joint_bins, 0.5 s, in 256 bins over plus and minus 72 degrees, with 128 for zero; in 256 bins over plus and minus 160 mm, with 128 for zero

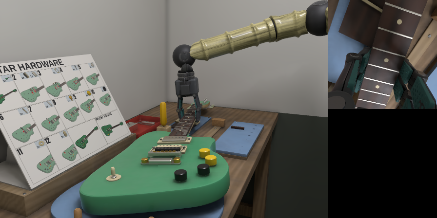R joints 118 61 47 84 -72 -79 -80, 759 -571 57, -11 0 -99, -99 -10 11, 48. Torso joints 636. Base. Camera 470 567 379, 32 -92 -24, -95 -33 0

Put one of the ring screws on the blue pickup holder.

129 128 128 131 128 129 132 87 128 128 128 128
